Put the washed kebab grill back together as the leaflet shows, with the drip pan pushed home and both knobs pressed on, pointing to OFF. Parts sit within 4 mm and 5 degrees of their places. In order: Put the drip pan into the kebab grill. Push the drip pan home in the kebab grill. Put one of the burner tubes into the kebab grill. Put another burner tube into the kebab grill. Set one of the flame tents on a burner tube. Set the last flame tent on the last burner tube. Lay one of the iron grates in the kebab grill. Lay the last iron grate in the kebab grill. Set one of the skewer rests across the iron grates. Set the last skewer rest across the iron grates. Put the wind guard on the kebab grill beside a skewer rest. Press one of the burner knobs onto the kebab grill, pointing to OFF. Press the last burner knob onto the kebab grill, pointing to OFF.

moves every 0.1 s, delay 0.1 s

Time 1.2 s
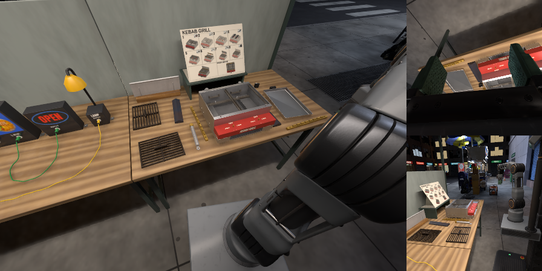C550 R611583323500600500401500485094e547540269 E492550

hold
R500498500
R500492500e500492500
R500484500e500483500
R500478500e500478500
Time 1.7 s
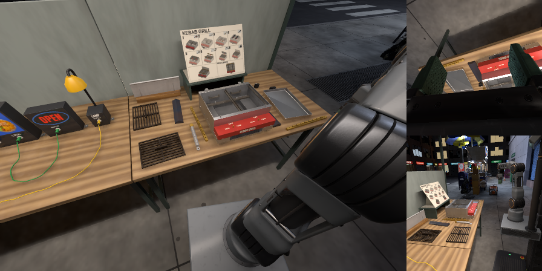C550 R611583323500600500401500485094e547541269 E492550

R500474500e500479500
R500474500e500480500
R500478500e500480500
R500481500e500480500
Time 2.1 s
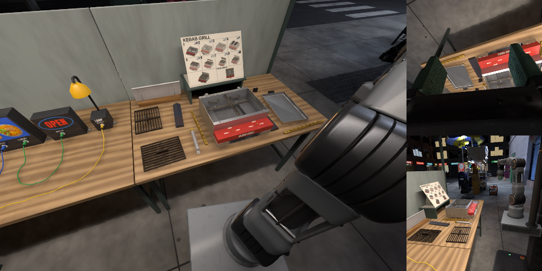C550 R611581323500600500401500485094e547541269 E492550

R500482500e500480500
R500481500e500480500
R500480500e500479500
R500479500e500479500
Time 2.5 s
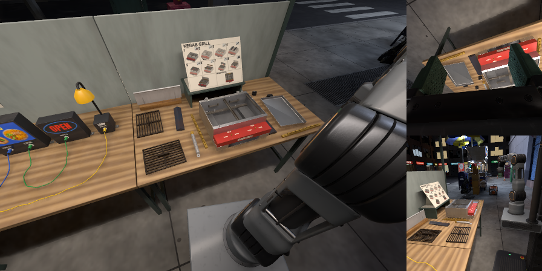C550 R611581323500600500401500485094e547540269 E492550

R500483500e500479500
R500490500e500483500
hold
hold
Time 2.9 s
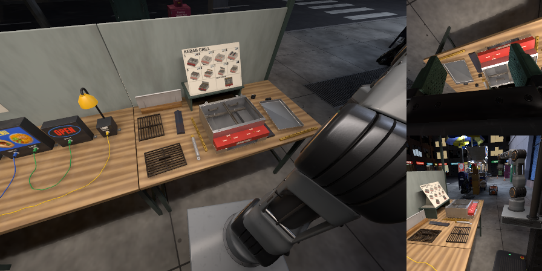C550 R611583323500600500401500485094e547540269 E492550

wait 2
R500499500
B500500499
B501500494
B502500486
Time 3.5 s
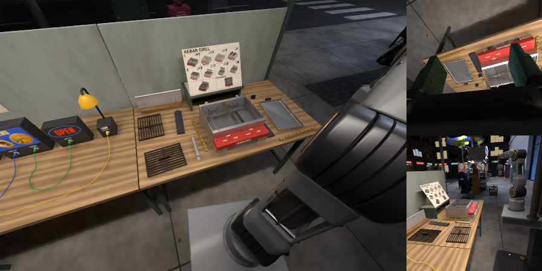C550 R611583323500600500401500485094e547540269 E492550

R500500501 B503500477
B504500470
B505500463
B506500456
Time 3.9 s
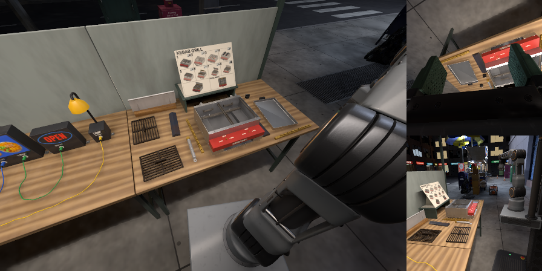C550 R611583323500600500401500485094e547540269 E492550

R501500499 B507500449
B508500443
B509499437
B510499432
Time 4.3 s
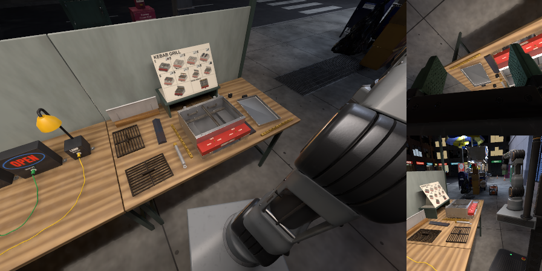C550 R611583323500600500401500485094e547540269 E492550

B510499428
B510499425
B511499421
B512499418
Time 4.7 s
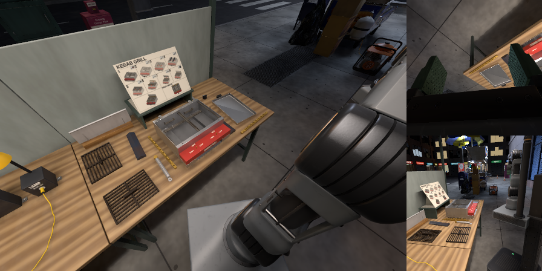C550 R611583323500600500401500485094e547540269 E492550

B512499416
B512499415
B512499414
B512499414
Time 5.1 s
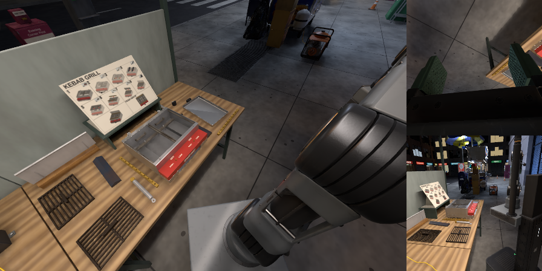C550 R611583323500600500401500485094e547540269 E492550

B512499415
B512499418
B511499419
B511499422
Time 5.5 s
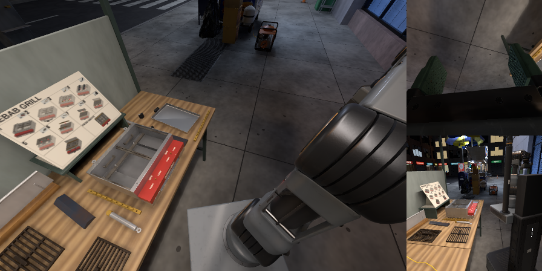C550 R611583323500600500401500485094e547540269 E492550

B510499426
B510499432
B509499436
B508499442
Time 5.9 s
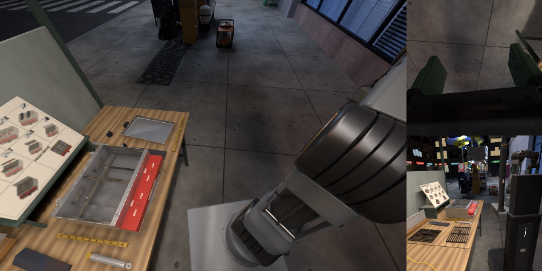C550 R611583323500600500401500485094e547540269 E492550

B507499447
B507499454
B506499461
B504499468
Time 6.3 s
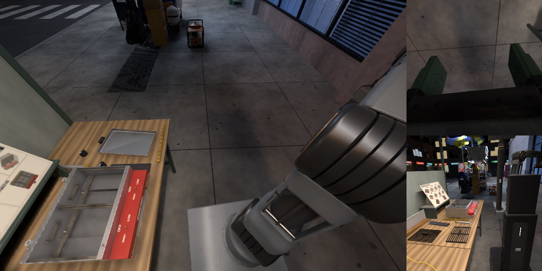C550 R611583323500600500401500485094e547540269 E492550

B503500475
R499499500 B502500482
B501500490
B504500497
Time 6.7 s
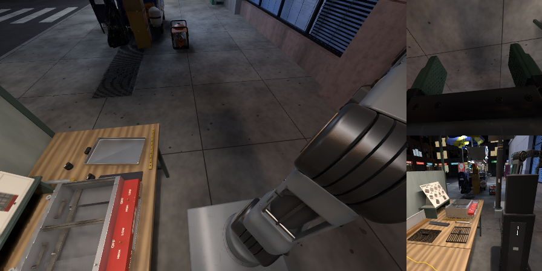C550 R611583323500600500401500485094e547540269 E492550

R500500500 B514500500
B529500501
B543500502
B553500503
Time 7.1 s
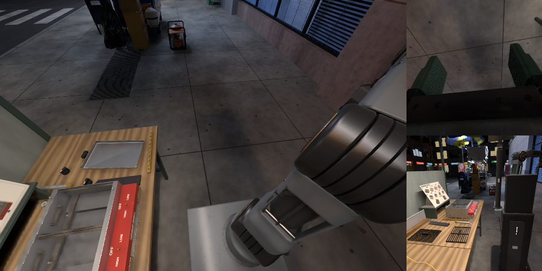C550 R611583324500600500401500485094e546540272 E492550

B556500503
B552500502
B544500502
B530500501
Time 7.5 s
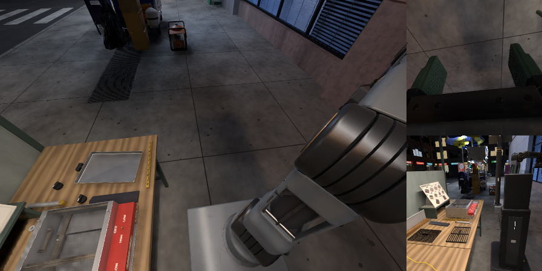C550 R611583323500600500401500485094e547540268 E492550

B515500501
B504500502
B502500507
B504500514
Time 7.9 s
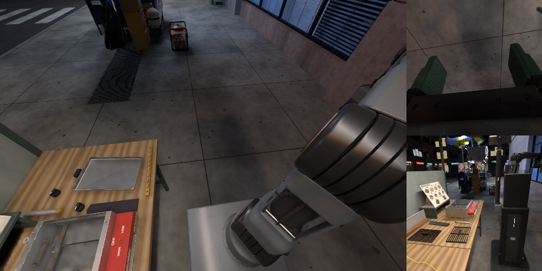C550 R611583323500600500401500485094e547540269 E492550

B506500522
B508500529
B510500536
B512501543
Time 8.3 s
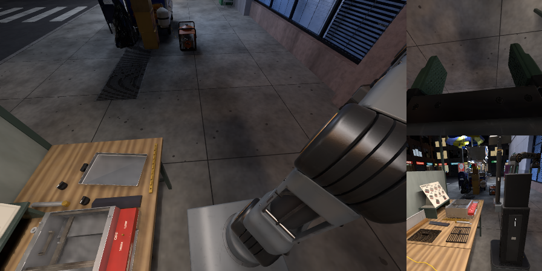C550 R611583323500600500401500485094e547540269 E492550

R499500501 B514501549
B516501554
B518501559
R500500501 B519501565
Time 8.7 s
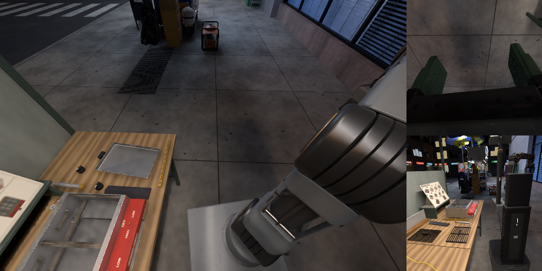C550 R611583323500600500401500485094e547540269 E492550

B520501570
B521502574
B522502577
B523502580
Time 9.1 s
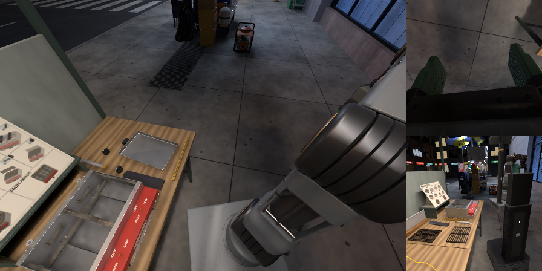C550 R611583324500600500401500485094e547540269 E492550

B524502581
R499500500 B525502584
B525502586
B525502586
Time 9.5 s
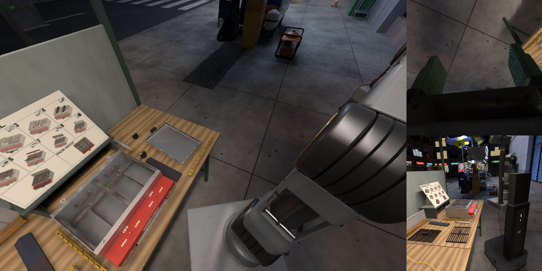C550 R611583324500600500401500485094e547540269 E492550

B525502587
B525502586
B525503586
B525503584
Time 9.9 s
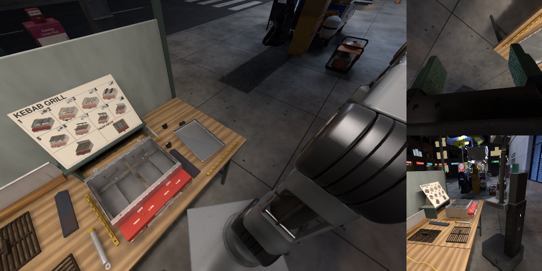C550 R611583324500600500401500485094e546540270 E492550

B524502580
B523502575
B522502575
B521502574
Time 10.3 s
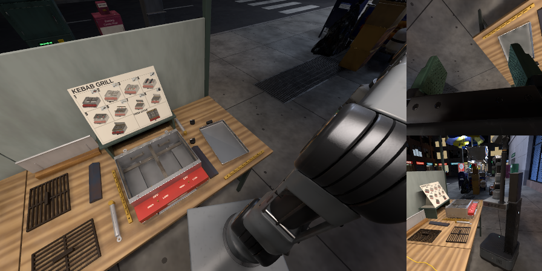C550 R611583324500600500401500485094e547540269 E492550

B520502568
B519502563
B517502559
R500500500 B515502553
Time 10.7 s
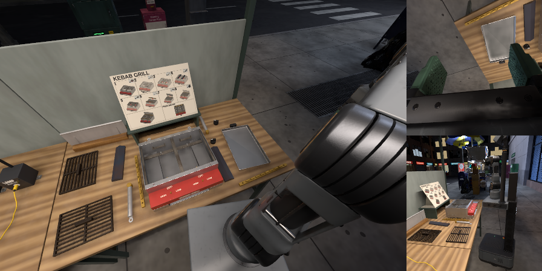C550 R611583324500600500401500485094e546540270 E492550

B514502547
B512501541
R501500500 B510501535
B509501529
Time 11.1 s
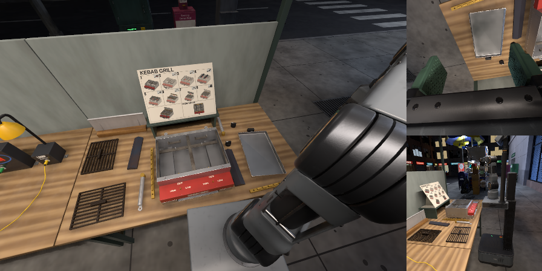C550 R611583324500600500401500485094e546540269 E492550

B507501524
B505501517
R500500499 B502501509
hold
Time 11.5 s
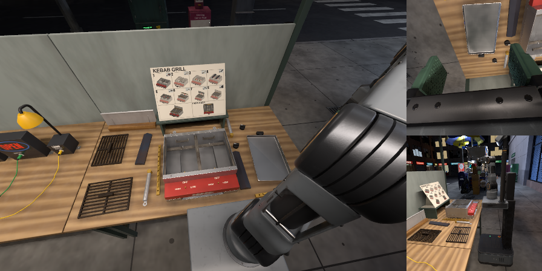C550 R611583323500600500401500485094e547540269 E492550

hold
hold
hold
B503500500
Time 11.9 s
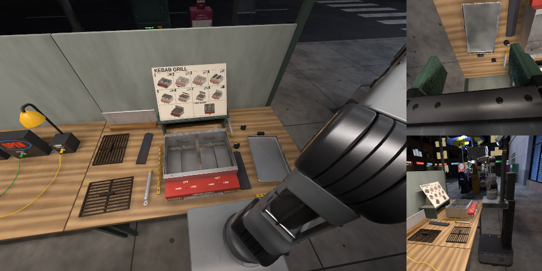C550 R611583323500600500401500485094e547540269 E492550

B514500498
B528500495
B536499490
B533499487
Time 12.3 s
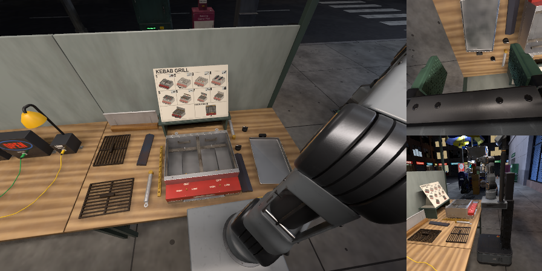C550 R611583324500600501401500485094e546540272 E492550

B521499491
hold
hold
hold
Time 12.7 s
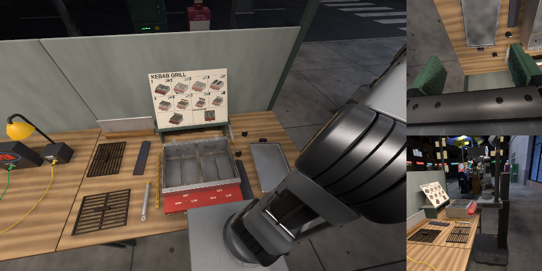C550 R611583323500600500401500485094e547540268 E492550

hold
hold
hold
hold
